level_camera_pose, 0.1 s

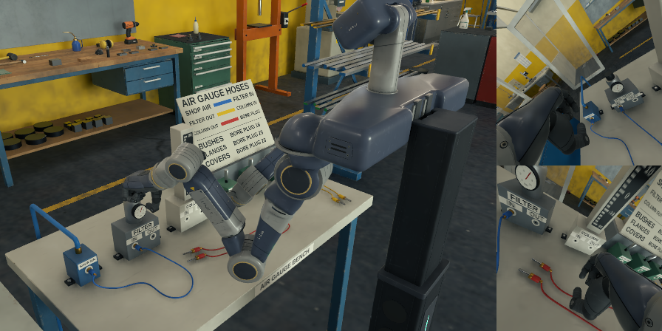R -70 768 1151, -7 100 -6, -56 0 83, 9, tips 18 30 106, 18 65 107, 6 43 74, -10 40 66, -22 39 60. L -265 575 955, -22 97 13, 82 26 -51, 12, tips 17 -28 107, 18 -66 108, 7 -44 74, -10 -40 66, -21 -39 59. Base. Camera 850, 1 43 90, 100 -1 0
R482692538493600494444500583009t500500500i500500500m500500500r500500500l500500500 L434644489478597513582526449012t500500500i500500500m500500500r500500500l500500500 B500500500

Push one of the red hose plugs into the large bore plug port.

R481692537493600495444500583010t500500499 L432644487478597513582525449012t499500500l500500499 B499542499
